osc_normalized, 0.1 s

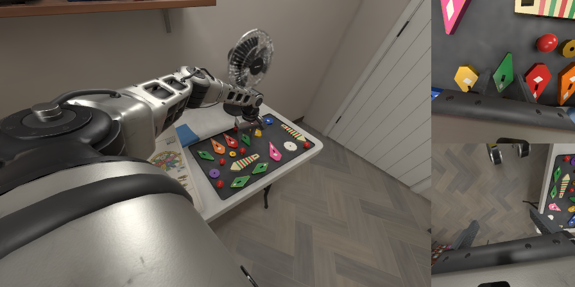R 384 -121 1138, 0 0 -100, 0 100 0, 110. L 553 367 758, 0 0 -100, -91 42 0, 52. Base. Head 49 46. Camera 93 60 1269, 46 52 -72, 75 -66 0

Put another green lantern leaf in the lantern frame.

[0.000, 0.000, 0.000, 0.000, 0.000, 0.000, -1.00, 0.000, 0.000, 0.000, 0.000, 0.000, 0.000, 0.79, 0.000, 0.000, 0.000, 0.000, 0.000]
